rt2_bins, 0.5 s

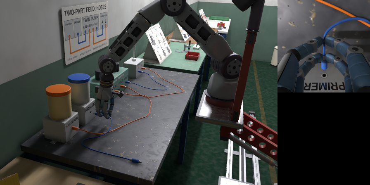R 786 316 56, 5 0 -100, -1 100 0, 1, tips 18 -8 148, 18 9 148, -18 10 147, -18 -10 147. Base. Camera 281 1323 654, 29 -87 -39, -94 -33 4

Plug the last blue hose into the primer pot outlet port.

0 132 128 128 128 128 128 255 128 128 128 128 128 128 128 128 128 128 128 128 128 128 128
